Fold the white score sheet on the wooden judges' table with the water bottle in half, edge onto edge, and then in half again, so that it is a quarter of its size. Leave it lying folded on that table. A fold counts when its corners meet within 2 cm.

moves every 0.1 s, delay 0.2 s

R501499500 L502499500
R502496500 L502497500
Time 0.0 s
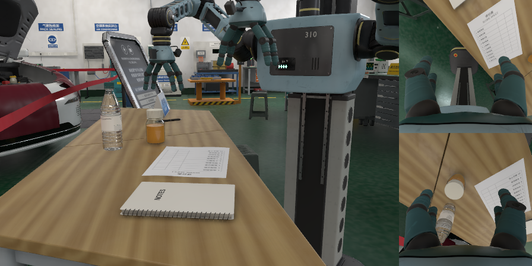C511 R467518539500600500579500438112t519434631i519566631m481566631r481434631e501443606 L526498461500600500421500562112t519566631i519434631m481434631r481566631e597456435

R502490500e499491500 L501490500e499491500
R502480501e499481500 L501481500e499482500
R501473501e499473499 L501472501e499473500
R501469501e499471499 L502470501e500471501
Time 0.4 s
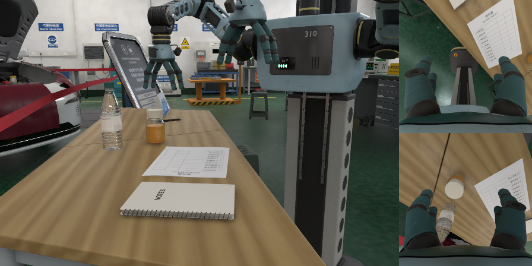C511 R467516539500600500579500438112t519434631i519566631m481566631r481434631e501442606 L526496461500600500421500562112t519566631i519434631m481434631r481566631e597455435

R501471500e499472499 L502471501e500472500
R501477500e498476499 L502477500e500476500
R501486500e498484499
L501494500
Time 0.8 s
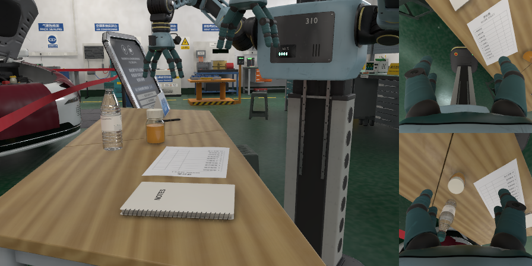C511 R467506540500600500579500438112t519434631i519566631m481566631r481434631e501431606 L526485461500600500421500562112t519566631i519434631m481434631r481566631e597444436

hold
hold
hold
R507500493500497500500 L505502497506504504500t500498500i500502500m500502500r500498500
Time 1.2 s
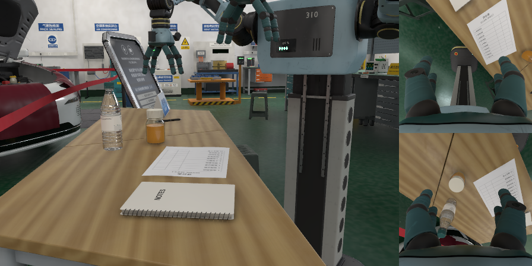C511 R467505540500600500579500438112t519434631i519566631m481566631r481434631e501429605 L526484461500600500421500562112t519566631i519434631m481434631r481566631e597442435

R512502486500495500500 L508506495512507507500t500494502i500509503m500509503r500491503
R516504481500493500500 L511509492517510509500t500496500i500505500m500505500r500495500
R517505479500492501500 L511510491518511510500t500494502i500510503m500510503r500490503
R517507479500492500500 L511511492519510511500t500485503i500523504m500523504r500477504
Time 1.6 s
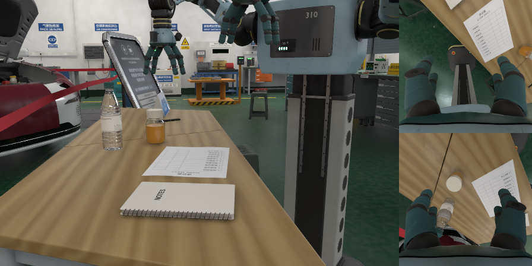C511 R470505536500600500581500442112t519434631i519566631m481566631r481434631e498429604 L528486460495599511426489566106t519562632i519439633m481439633r481561632e602446431

R516508481499492500500 L510511494519509512500t500497499i500501499m500501499r500498499
R516508481499492500500 L510512495519508513500t500501498r500503497
R515508481499492500500 L510513495518507513500t500504497i500492496m500492496r500508496
R515509481500491500500 L509515495519506513500t500499499i500497498m500497498r500502498
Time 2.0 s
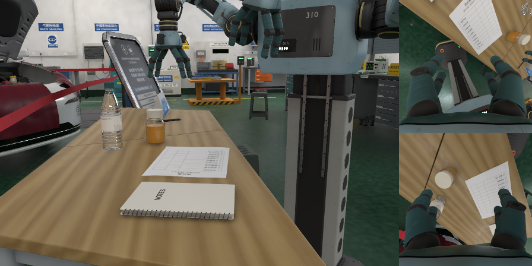C511 R475508529500600500587500450112t519434631i519566631m481566631r481434631e494430600 L530490459484593533437465569092t519555632i519447634m481447634r481552633e612456424

R515510482500492500500 L509516496519506514500t500496500i500507499m500507499r500498499
R515511482499492500500 L508517497519504515500t500495500i500503500m500503500r500496500
R515512483499493500500 L508517498518502516500t500491500i500508500m500508500r500491500
R514514484499493500500 L508518499518500516500t500496500i500503500m500503500r500496500
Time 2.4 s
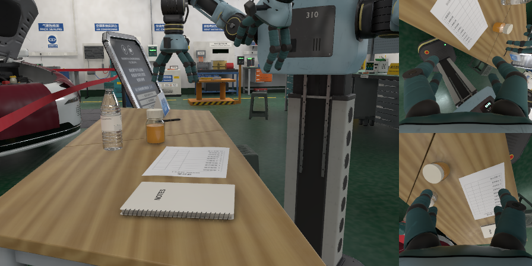C511 R479512523500600501591501459112t519434631i519566631m481566631r481434631e489431594 L533495458473580554449441563090t519554631i519448632m481448632r481554631e622467421

R514515484499493500500 L508519500517499516500t500496500i500509500m500509500r500491500
R513516484499493500500 L507520500517497516500t500496500i500503500m500503500r500496500
R513517484499493500500 L507521501517495516500t500490500i500508500m500508500r500491500
R513517485500494499500 L507522502516493516500t500493500i500509500m500509500r500490500
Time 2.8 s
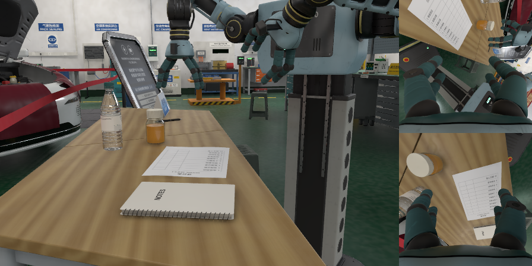C511 R483516518499600500594501465112t519434631i519566631m481566631r481434631e486430589 L534500458461564566460423550079t519548631i519453632m481453632r481547631e630476421

R512518486500494499500 L506522503515491516500t500486499i500522498m500522498r500478498
R511518487499494500500 L506523504514489516500t500496500i500503500m500503500r500496500
R510519488499494500500 L506524506513487515500t500495500i500504500m500504500r500495500
R510520489499495500500 L506526509512485514500t500498500i500502500m500502500r500498500
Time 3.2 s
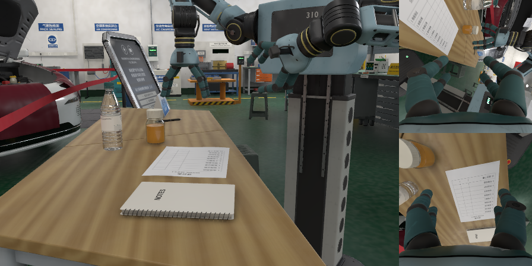C511 R488523512500600501596501473112t519434631i519566631m481566631r481434631e482429577 L536508459443539572474408530051t519535631i519468631m481468631r481531631e643488425

R509520489499495500500e490509478 L506527512511483513500t500492499i500513498m500513498r500488498e530518518
R509521490499495500500e487515481 L507528516509481511500t500495500i500505500m500505500r500495500
R508522491499495500500e486519483 L507529519508480509500t500495500i500505500m500505500r500495500
R507522491499495500500e488517481 L507530523507478507500t500496500i500503500m500503500
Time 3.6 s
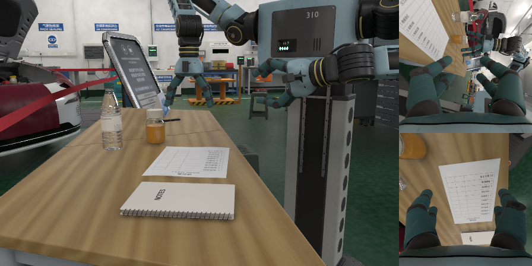C511 R490529508499600501598501478112t519434631i519566631m481566631r481434631e481430571 L537515461428522566484402515043t519531631i519472631m481472631r481527631e651494429

R507523491499495500500e489516481 L507531526506478506500t500495500i500504500m500504500r500497500
R507524492500495500500e491515479 L507531528504477503500t500495500
R507523493500495500500e491516482 L507532530502476501500t500495499i500508498m500508498r500492498
R505516496 L507532532501476498500t500498500i500501500m500501500r500499500
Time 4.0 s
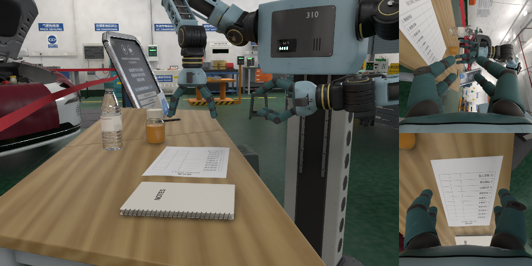C511 R492537505499600500599501484112t519434631i519566631m481566631r481434631e476435564 L539525468412510547490401504034t519526631i519475631m481475631r481525631e660500437

L506532534500476496500t500495499i500509498m500509498r500492498
L506532535499477493500t500501501i500498501m500498501r500503501
L505531535498478491500
L505531535497478490500i500495501m500495501
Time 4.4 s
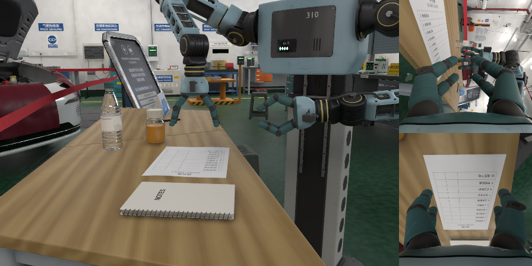C511 R494542503500600501599501488112t519434631i519566631m481566631r481434631e474439559 L540536478403512522488401500024t519521630i519481630m481481630r481519630e667512451

L504529534497480489500t500501500
L503520525498486492500
L502510514499492495500
hold
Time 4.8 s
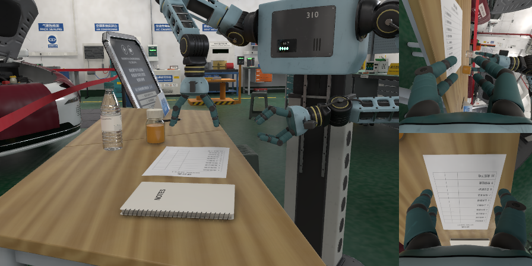C511 R494542503500600500599500488112t519434631i519566631m481566631r481434631e474439559 L542547490403524496476403499030t519523631i519477631m481477631r481523631e669524476

hold
R501500500
hold
hold
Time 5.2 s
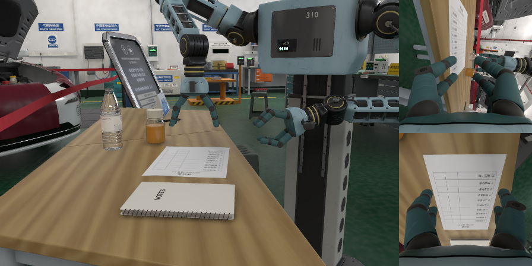C511 R494542503500600500599500488112t519434631i519566631m481566631r481434631e474439559 L542548491404526493474403498030t519523631i519477631m481477631r481523631e669525478

hold
R501499501
L502499501
hold
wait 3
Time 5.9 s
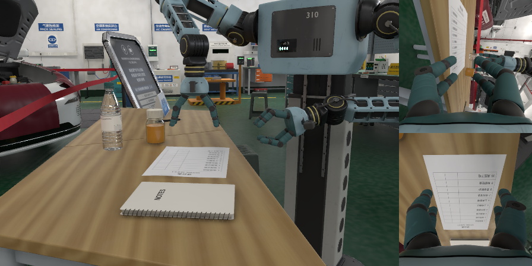C511 R494542503500600500599500488112t519434631i519566631m481566631r481434631e474439559 L542548491404526493474403498030t519523631i519477631m481477631r481523631e669524478

R500482499
R500465498
R500453498
R501452498
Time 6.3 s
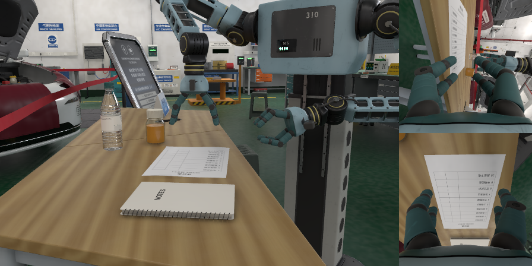C511 R494537503499600500599501488112t519434631i519566631m481566631r481434631e475438562 L542548491404526493474403498030t519523631i519477631m481477631r481523631e669524478

R501465498
R501481499 L500500500
hold
hold
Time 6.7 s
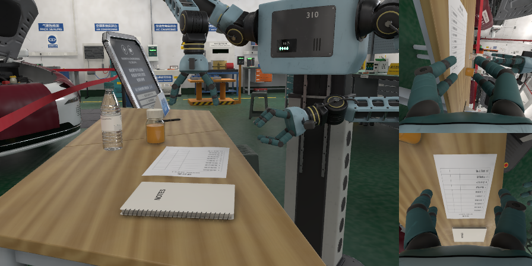C511 R494525502499600500599501488112t519434631i519566631m481566631r481434631e477434568 L542548491404526493474403498030t519523631i519477631m481477631r481523631e669524478

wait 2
R500499501
R496498503500501500500
R490495506499503501500
R482492511499507503500
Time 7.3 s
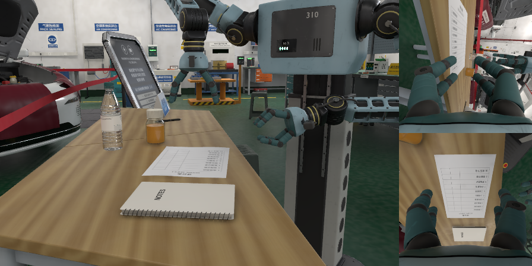C511 R494525502500600500599500488112t519434631i519566631m481566631r481434631e477434568 L542548491404526493474403498030t519523631i519477631m481477631r481523631e669524478

R475490516499510504500
R470488521499513504500e505503532
R467487525498515503500e507506538
R467487528498516502500
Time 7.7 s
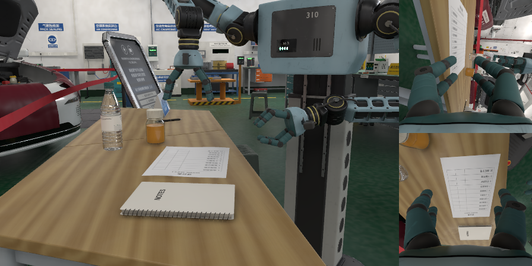C511 R488522505498600499598502481112t519434631i519566631m481566631r481434631e477435574 L542548491404526493474403498030t519523631i519477631m481477631r481523631e669524478

R471489530497517501500
R477493530497516499500
R485498526496515496500e506534540
R494502520496512494500e503542533
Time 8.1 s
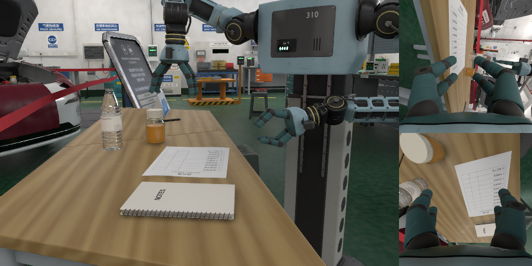C511 R476518515495600496592503462112t519434631i519566631m481566631r481434631e480442592 L542548491404526493474403498030t519523631i519477631m481477631r481523631e669524478

R503506511496508492500e499548524
R511508502497503491500e494552512
R518509493497498491500e490553501
R524508484498494492500
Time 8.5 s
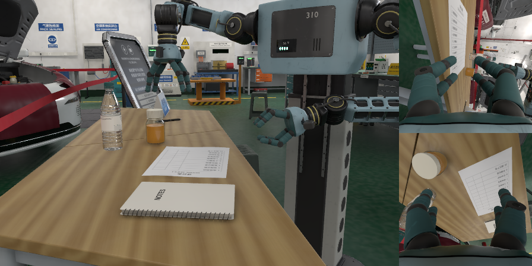C511 R474519521502600491586493450112t519434631i519566631m481566631r481434631e481456602 L542548491404526493474403498030t519523631i519477631m481477631r481523631e669524478

R528506478499490495500e483547480
R529503475500487497500e482539470
R528499474501485500500e482527465
R527496475502483503500e483517461
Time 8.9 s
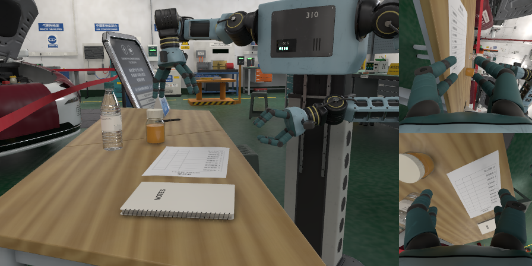C511 R481522516512599489589485456112t519434631i519566631m481566631r481434631e476472597 L542548491404526493474403498030t519523631i519477631m481477631r481523631e669524478

R524494478503483505500e484507462
R520494481504485507500e487503461
R515493485504487508500e489498467
R512493489504489508500e492496470
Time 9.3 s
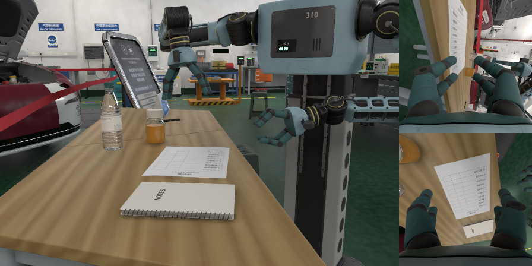C511 R489521509511599493595487471112t519434631i519566631m481566631r481434631e472477587 L542548491404526493474403498030t519523631i519477631m481477631r481523631e669525478

R508494492503491507500e494493478
R506495495502493505500e496494485
R504497497501496503500e498496491
Re499498496
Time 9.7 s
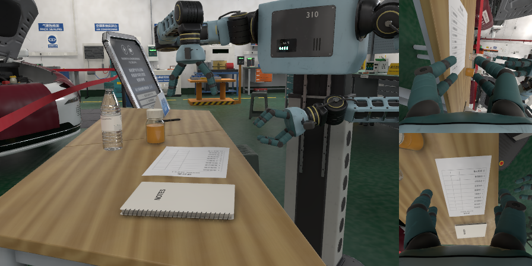C511 R493519504502600499599498486112t519434631i519566631m481566631r481434631e468475576 L542548491404526493474403498030t519523631i519477631m481477631r481523631e669524478

hold
hold
hold
R501516501
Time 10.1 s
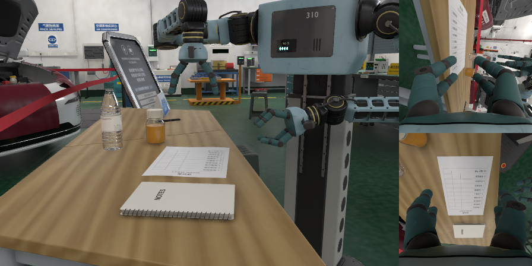C511 R493518504500600500599500488112t519434631i519566631m481566631r481434631e468475575 L542548491404526493474403498030t519523631i519477631m481477631r481523631e669524478

R501533501
R501546501
R500549501
R501550501500500501500
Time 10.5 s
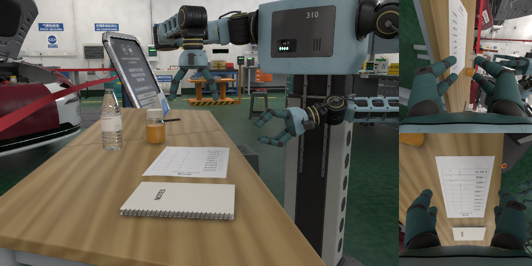C511 R493525504500600500599500488112t519434631i519566631m481566631r481434631e468476575 L542548491404526493474403498030t519523631i519477631m481477631r481523631e669524478

R501550501
R501551501
R501551501
R501551501
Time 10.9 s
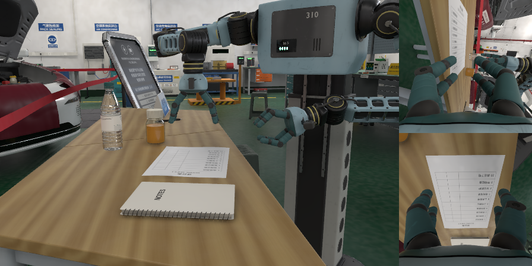C511 R493544504500600501599500488112t519434631i519566631m481566631r481434631e469483575 L542548491404526493474403498030t519523631i519477631m481477631r481523631e669524478

R501549501
R501538501
R501526501e501506497
R501516501
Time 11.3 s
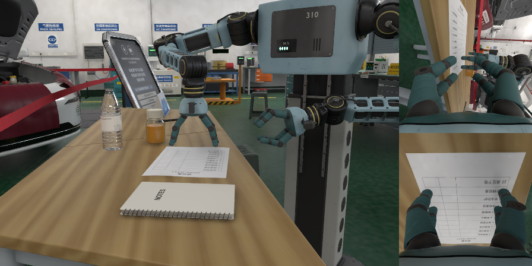C511 R493560504500600501599500488112t519434631i519566631m481566631r481434631e470488574 L542548491404526493474403498030t519523631i519477631m481477631r481523631e669524478

R500511501
hold
R501505500
hold
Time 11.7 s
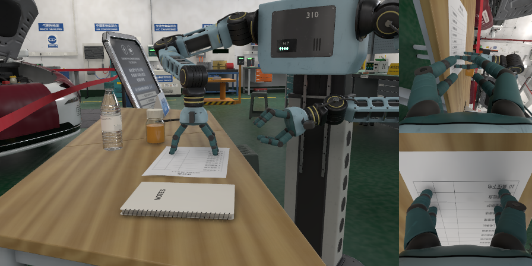C511 R493564504500600500599500488112t519434631i519566631m481566631r481434631e470489574 L542548491404526493474403498030t519523631i519477631m481477631r481523631e669524478

hold
R500504500
R501503500500498500500
R503503498500492500500i500501500m500501500
R506503496500485500500
R509503495501480500500
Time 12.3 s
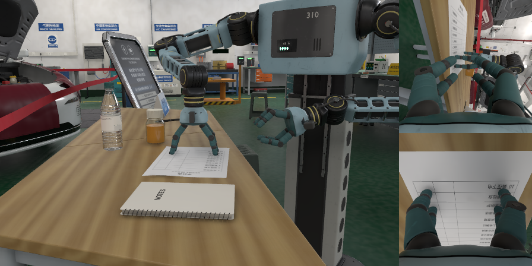C511 R493564504500600500599500489112t519434631i519566631m481566631r481434631e470489574 L542548491404526493474403498030t519523631i519477631m481477631r481523631e669524478

R510503495501477500500
R511503494500476500500
R510503494500476500500m500501499
R510503494500476500500i500501499
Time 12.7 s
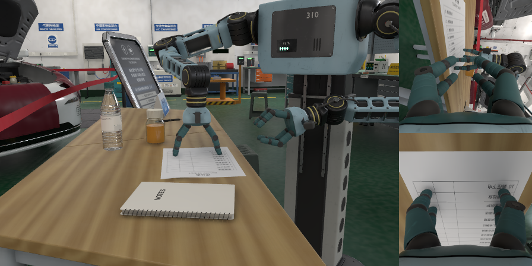C511 R496564502500600500599500514112t519434631i519566631m481566631r481434631e470490571 L542548491404526493474403498030t519523631i519477631m481477631r481523631e669525478

R510503494500476500500
R510503494500476500500
R510503494500476500500i500502499
R510503494500476500500m500502499
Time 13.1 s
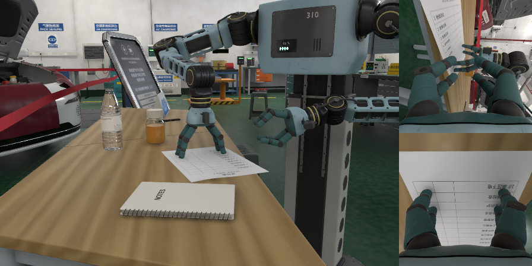C511 R499564499500600500592500540112t519434631i519566631m481566631r481434631e470491567 L542548491404526493474403498030t519523631i519477631m481477631r481523631e669525478

R510503494500476500500m500502500
R510503494500476500500e500500487
R510503494500476500500
R510503494501476500500
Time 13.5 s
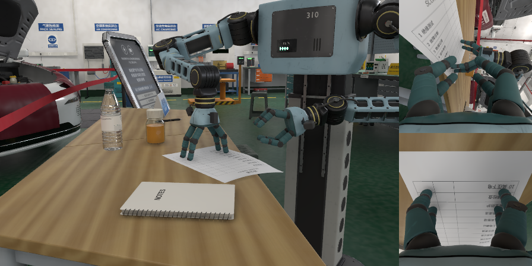C511 R502564497500600500578500563112t519434631i519566631m481566631r481434631e470491564 L542548491404526493474403498030t519523631i519477631m481477631r481523631e669525478

R510503494501476500500t500501500i500501500
R510503494500476500500
R510503494500476500500i500499501m500502499
R510503494500476500500
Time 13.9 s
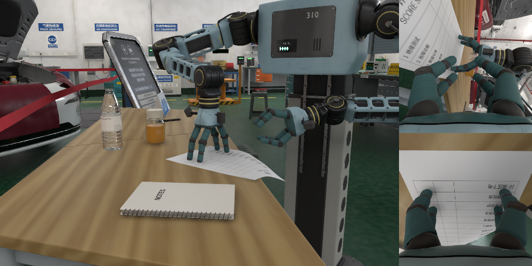C511 R505564495500600500558500582112t519434631i519567630m481566631r481434631e470491560 L542548491404526493474403498030t519523631i519477631m481477631r481523631e669525478

R510503494500476500500
R510503494501476500500
R510503494501476500500t499500501i500498501
R510503494500476500500
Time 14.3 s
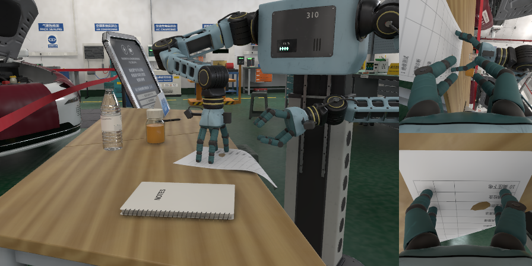C511 R508564493500600500537500593112t519435631i519568631m481566631r481434631e470491557 L542548491404526493474403498030t519523631i519477631m481477631r481523631e669525478

R510503495500476500500i500498501
R510503494500476500500i500498500
R509503494501477500500
R507503496501483500500i500497500
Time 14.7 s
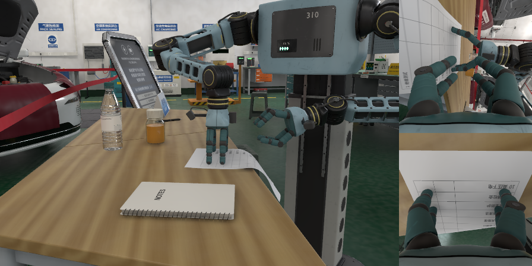C511 R511564490500600500508501600112t518434632i519567631m481567631r481434631e471491553 L542548491404526493474403498030t519523631i519477631m481477631r481523631e669525478

Ri500497501
Rt500499499m500501500
Ri500499501m500500499
Rm500500499
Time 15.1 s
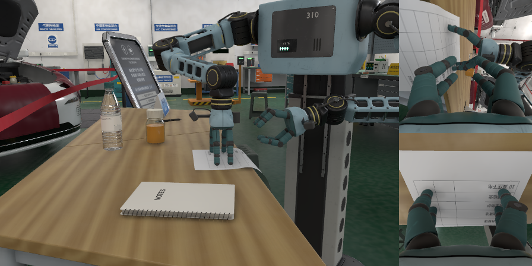C511 R513564489499600500494500600112t518434632i519565631m481567631r481434631e471491551 L542548491404526493474403498030t519523631i519477631m481477631r481523631e669525478

Rm500500499
Rm500500501
Ri500500501m500500501
Ri500500501
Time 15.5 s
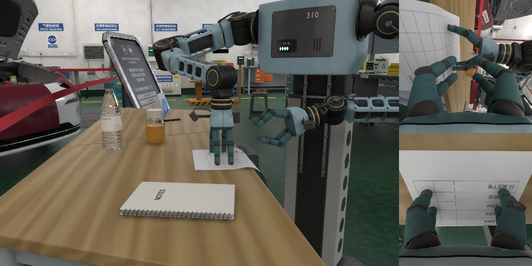C511 R513564489499600500493500600112t519434631i519565631m481566630r481434631e471491551 L542548491404526493474403498030t519523631i519477631m481477631r481523631e669525478

Ri500501500
Ri500500499m500499500
hold
Ri500501499
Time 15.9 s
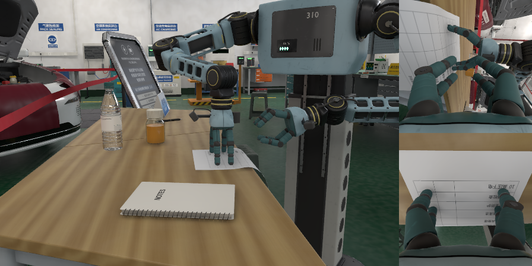C511 R513564489499600500493500600112t519434631i519565632m481567631r481434631e471491550 L542548491404526493474403498030t519523631i519477631m481477631r481523631e669525478

R500503501500499500500 L494506501
R499503501500498500500r500501501 L487513501
R499504501 L484520501
L485523501
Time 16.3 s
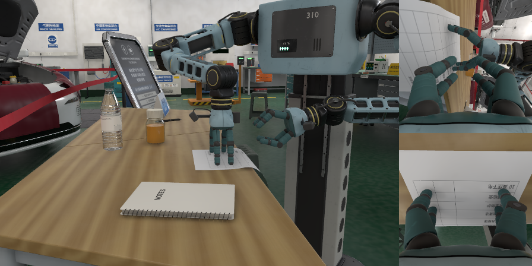C511 R512564489499600500493500600112t519434631i519565631m481567631r481434631e471491551 L540549491404525493475403498030t519523631i519477631m481477631r481523631e667526479

R500505501 L489525500
Rm500498501 L493526500
L495528500
R500505501501499500500i500502500r500501500 L494527500
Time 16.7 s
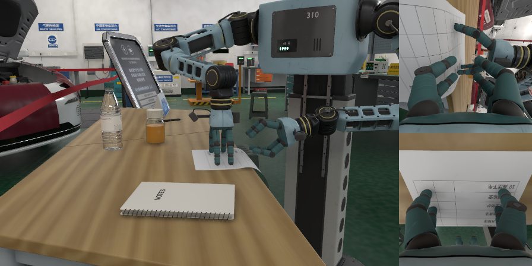C511 R512564489500600500492500600112t518434631i519565631m481567631r481434631e471491551 L536557491403525493475403498030t519523631i519477631m481477631r481523631e663529483

L493522500
L494515500
Rm500498501r500502500 L495510500
L495505500
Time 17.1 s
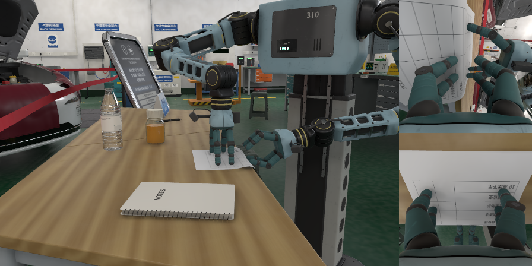C511 R513564489500600500492500600112t518434631i519566631m481566631r481434631e471491551 L534565491403525493475403498027t519523631i519480630m481479630r481523631e660531490

Rt500501500 L495503500i500496501m500496501
Rr500502501 Li500495501
R501505501i500501499 L499502500i500494502m500495502
R505505502 L500503500
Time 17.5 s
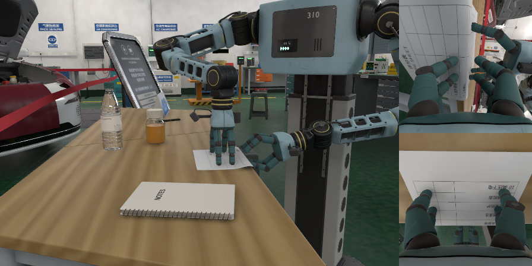C511 R513564489500600500491500600112t518434631i519566631m481566631r481434630e471492550 L533566491404525493475403498027t519523631i519480630m481479630r481523631e659532490

R509505502t501501501 L501503500i500494502
R513504502m500497501e502501493 L503501500i500497501m500500499
R515504502 L505499500i500501500m500502499
R515505502 L506498500i500503499
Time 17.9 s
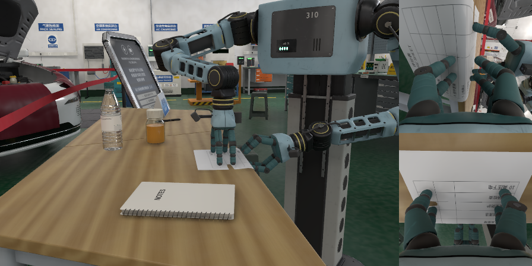C511 R514564489500600500492500600112t518434631i519567631m481567631r481434631e471492550 L533567491404526493474403498033t519523631i519474632m481475632r481523631e659532491

R515505502r500502502 L507498501
R515505502 L507498501
R515505503 L508498501
R515505503i500500501r500503501 L508499501
